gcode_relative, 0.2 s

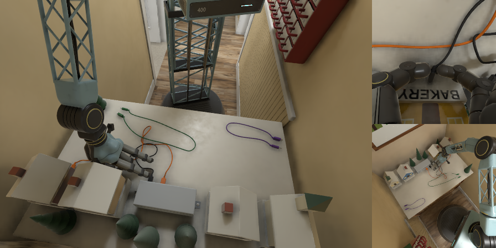R 652 -508 20, 20 3 -98, 27 96 9, 10, tips 0 -18 158, 30 125 157, 0 16 160, -30 125 157. Base. Camera 923 -321 676, -52 15 -84, 24 97 2

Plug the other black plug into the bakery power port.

G91 G1 X0.0 Y0.0 Z0.0 A0.0 B0.0 C0.0 S1.7
M100 (thumb) 0.0 4.7 0.1
M100 (middle) 0.0 -4.9 0.4
